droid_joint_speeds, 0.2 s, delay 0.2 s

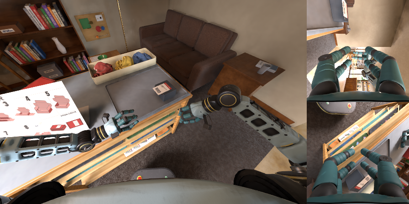R joints 9 61 -16 133 81 -79 -43, 369 -170 956, 10 50 -86, -1 87 50, 12, tips 18 -14 131, 19 14 131, -19 14 131, -19 -14 131. L joints 76 71 -129 126 -116 -37 -12, 377 79 974, 47 -88 0, 0 -1 100, 32, tips 19 24 131, 19 -24 131, -19 -24 131, -19 24 131. Torso joints 722. Base. Head -3 53. Camera 128 -6 1418, 60 -3 -80, -5 -100 0

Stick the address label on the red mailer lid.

[0.00, 0.00, 0.00, 0.01, -0.01, 0.00, 0.01, 0.90, 0.000, 0.000, 0.000, 0.000, 0.000, 0.000, 0.000, 0.000, 0.000, 0.000, 0.000, 0.000, 0.00, 0.01, -0.01, 0.00, -0.01, 0.00, 0.01, 0.72, 0.000, 0.000, 0.000, 0.000, 0.000, 0.000, 0.000, 0.000, 0.000, 0.000, 0.000, 0.000, 0.000, 0.040, -0.072, -0.01, 0.00, 0.00]
